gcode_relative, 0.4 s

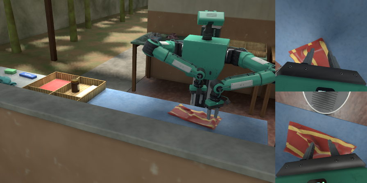R 419 39 81, 0 -1 -100, -41 91 0, 45. L 585 175 80, 0 0 -100, 74 -67 0, 45. Base. Camera 2111 305 903, -84 -35 -41, -40 92 2

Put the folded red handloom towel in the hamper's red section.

T1 G91 G1 X3.4 Y29.7 Z-1.2 A0.1 B0.3 C-7.7 S45.5
T2 G91 G1 X7.4 Y0.9 Z-1.8 A-0.1 B0.4 C-13.8 S45.4
